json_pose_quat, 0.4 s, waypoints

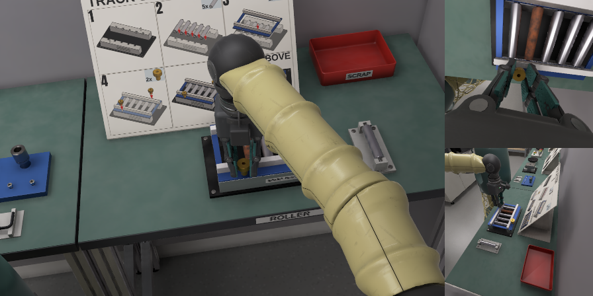R 619 -28 933, 0 0 -100, 76 -65 1, 22. Camera 219 -543 1700, 38 55 -74, 77 -63 -7
{"arm": {"position": [0.619, -0.028, 0.933], "rotation": [0.003, 0.909, 0.416, 0.001], "gripper": 0.022}}

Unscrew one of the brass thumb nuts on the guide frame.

{"arm": {"rotation": [0.003, 0.912, 0.410, 0.001], "gripper": 0.035}}
